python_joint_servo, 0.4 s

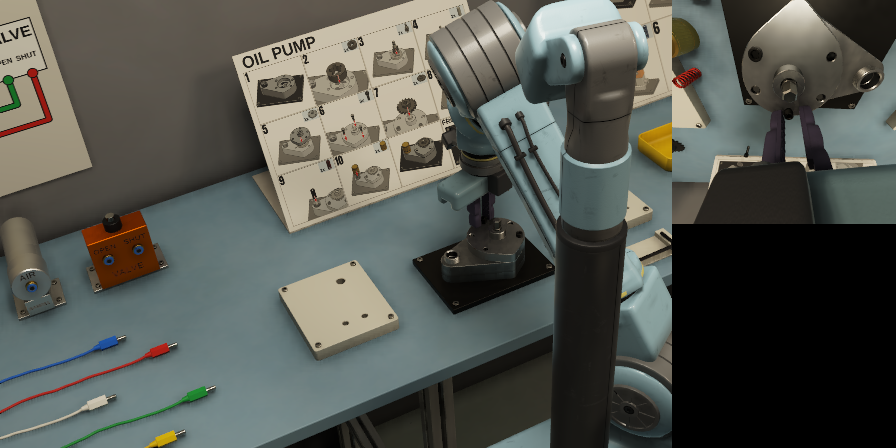R joints -32 28 -47 119 16 52 118, 477 -34 73, 0 0 -100, -26 97 0, 16. Torso joints 437. Camera -518 540 972, 75 -25 -61, -40 -91 -12
arm.servo_j([-0.557, 0.494, -0.822, 2.083, 0.278, 0.905, 2.059])
arm.gripper.move(0.016)
torso.move(0.437)

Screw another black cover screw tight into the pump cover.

arm.servo_j([-0.404, 0.444, -0.612, 2.069, 0.149, 0.856, 1.513])
